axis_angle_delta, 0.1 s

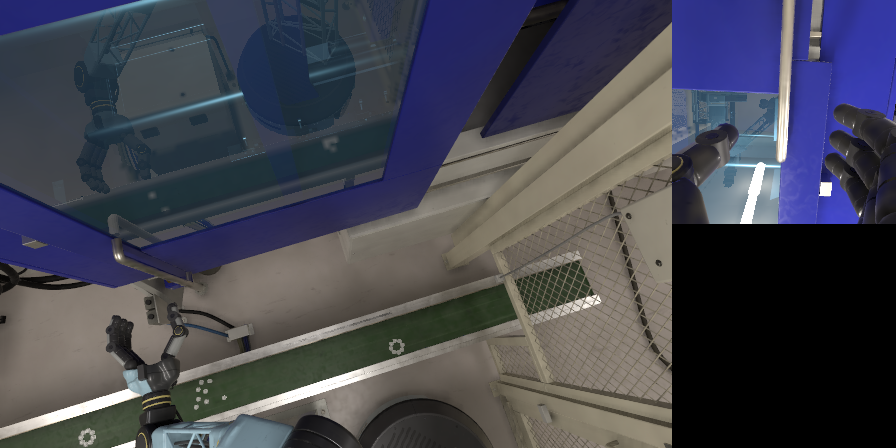R 997 -141 1128, 70 -69 -20, 70 71 0, 98, tips 0 -61 176, 30 60 178, 0 60 178, -30 60 178. Camera 564 -317 2203, 13 -22 -97, -88 -47 -1

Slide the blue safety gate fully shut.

position: -1.1 1.1 0.3; rotation: 0.63 0.76 -0.18 2.7; gripper: 11.9; thumb: 0.0 -1.3 0.0; index: 0.0 1.1 0.0; middle: 0.0 1.1 0.0; ring: 0.0 1.1 0.0
